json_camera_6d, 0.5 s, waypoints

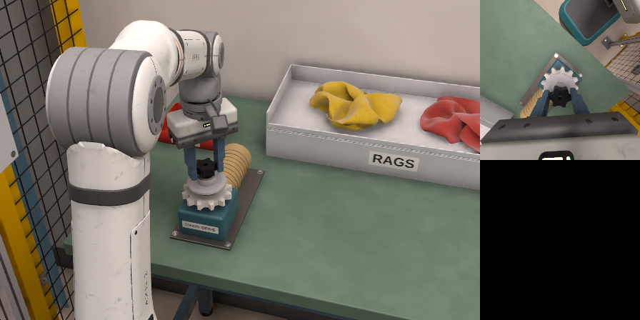R -61 15 1036, 2 80 60, -89 28 -35, 40. Camera 1612, -2 -81 -59
{"arm": {"position": [-0.061, 0.015, 1.036], "rotation": [0.452, 0.525, -0.722, -0.892, 0.282, -0.353], "gripper": 0.040}}

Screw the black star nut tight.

{"arm": {"position": [-0.061, 0.014, 1.036], "rotation": [-0.561, 0.499, -0.661, -0.828, -0.326, 0.457], "gripper": 0.030}}
